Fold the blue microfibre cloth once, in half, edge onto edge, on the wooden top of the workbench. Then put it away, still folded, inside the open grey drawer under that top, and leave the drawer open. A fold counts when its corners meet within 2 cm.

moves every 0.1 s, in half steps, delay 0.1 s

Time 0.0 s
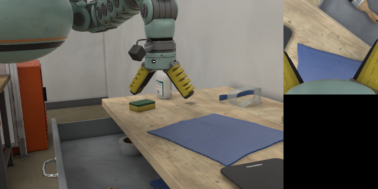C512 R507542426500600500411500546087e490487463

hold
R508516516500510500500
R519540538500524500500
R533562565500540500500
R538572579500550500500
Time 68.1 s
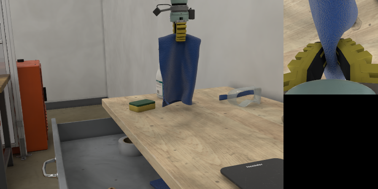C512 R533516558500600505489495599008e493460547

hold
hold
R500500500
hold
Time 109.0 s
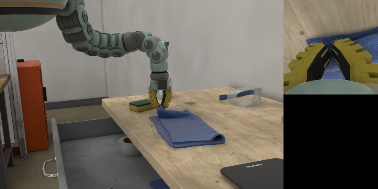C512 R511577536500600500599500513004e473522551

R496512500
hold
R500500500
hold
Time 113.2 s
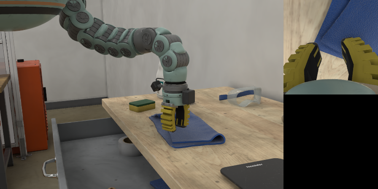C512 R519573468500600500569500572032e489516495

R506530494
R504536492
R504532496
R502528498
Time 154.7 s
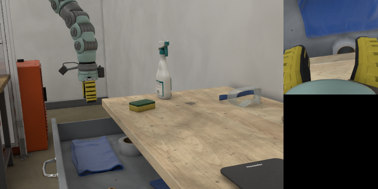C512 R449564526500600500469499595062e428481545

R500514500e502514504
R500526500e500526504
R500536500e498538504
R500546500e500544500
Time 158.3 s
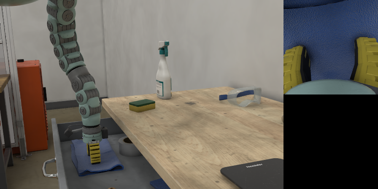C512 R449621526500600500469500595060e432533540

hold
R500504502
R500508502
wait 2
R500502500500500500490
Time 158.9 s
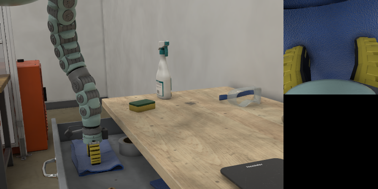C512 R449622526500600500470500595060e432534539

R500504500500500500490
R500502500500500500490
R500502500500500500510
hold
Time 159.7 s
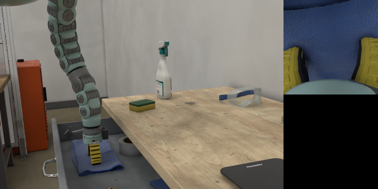C512 R449622526500600500470500595068e433534539

hold
R498502500500500500497
hold
R502502494
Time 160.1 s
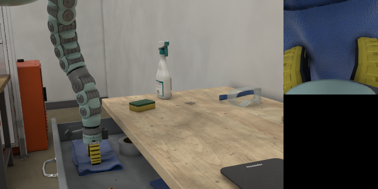C512 R449622526500600500470500595061e432534539

R506502480
R511502464
R513502452
R515502450
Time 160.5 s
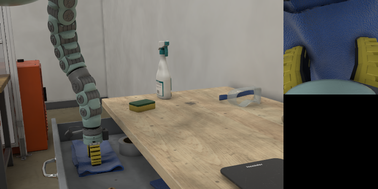C512 R451622522500600500470500595061e433534535

R517502448
R517502450
R513502458
R511502468
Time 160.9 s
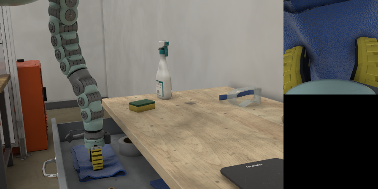C512 R453622513500600501470499595061e436535527

R506502480
hold
hold
hold
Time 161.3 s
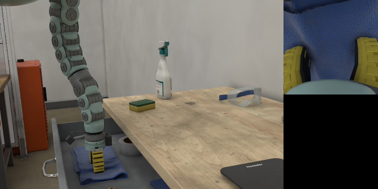C512 R454622510500600500470499595061e437536526

R502498498e508496502
R502488498e508486502
R502478498e504476500
R500466498e500466498
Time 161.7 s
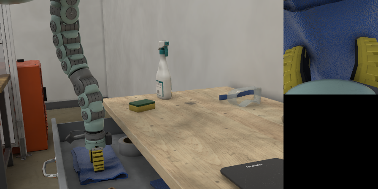C512 R454619510500600500470500595061e437533526

R500456500e498458502
R500446500e494452506
R500448500e496454506
R500452500e498454504
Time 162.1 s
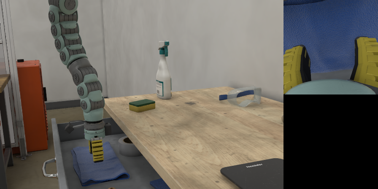C512 R454609510500600500470500595060e436524527

R502460500e502458498
R500458498e500458498
R500456498e500456500
R500458500e500456500
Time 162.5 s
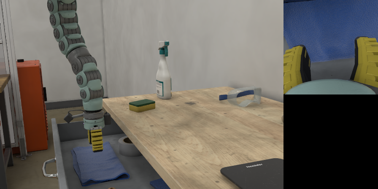C512 R454600510500600500470500595060e436515527

R502462500e502458498
R500458500e500458500
R498458500e500456500
R500456500e500456500
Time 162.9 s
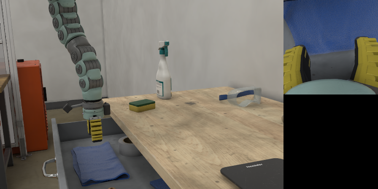C512 R454592510500600500470500595060e436506527

R500456500e500456500
R500456502e500456500
R500458500e500456500
R502458498e500458498
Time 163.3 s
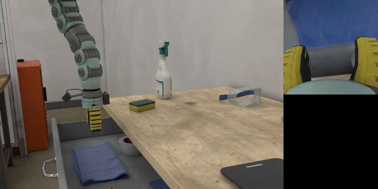C512 R455583510500600500470500595060e436497527

R500458500e500458500
R500458500e500458500
R500458500e500458500
R500460500e500458500
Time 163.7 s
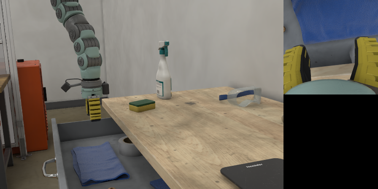C512 R454574510500600500470500595060e436489527

R500462500e502460498
R500468500e508462492
R500478500e508470490
Re504486494
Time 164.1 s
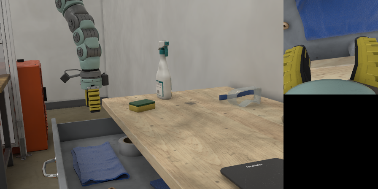C512 R455568510500600500470500595060e438481526

hold
hold
hold
hold
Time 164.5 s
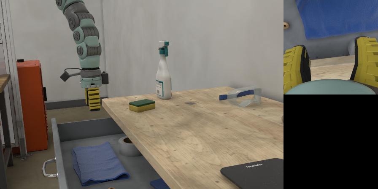C512 R455567510500600500470500595060e437481526

hold
hold
hold
hold
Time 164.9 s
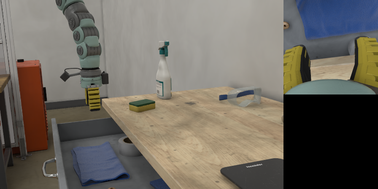C512 R455567510500600500470500595060e437481526

hold
hold
hold
hold
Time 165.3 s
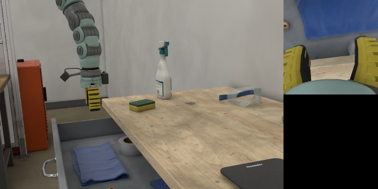C512 R455567510500600500470500595060e437481526

done
